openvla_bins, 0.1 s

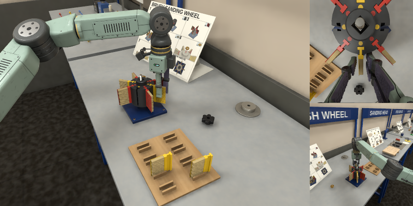R 21 -45 809, 2 81 59, 33 -56 76, 23. Base. Camera 1396, -2 -80 -60

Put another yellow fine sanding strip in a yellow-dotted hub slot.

128 128 128 128 128 128 56 128 128 128
